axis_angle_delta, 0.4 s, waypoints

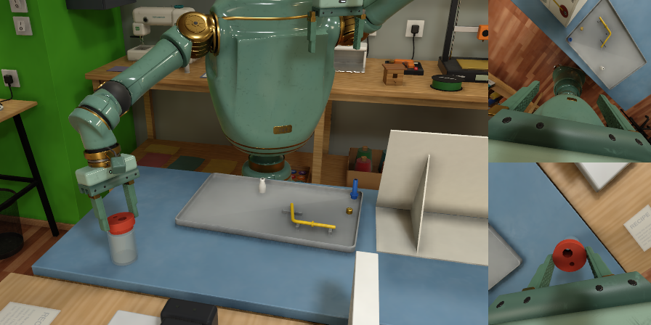R 543 -498 919, 15 9 -99, 53 -85 0, 59. L 343 59 1194, 0 0 -100, 0 -100 0, 110. Base. Camera 1391 -465 1421, -87 24 -43, 27 96 -1

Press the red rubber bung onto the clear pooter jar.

right position: -0.5 -0.4 -0.1; rotation: -0.51 0.86 -0.04 1.0; gripper: 4.9
left position: 0.0 0.0 0.0
base: 0.0 0.0 0.0
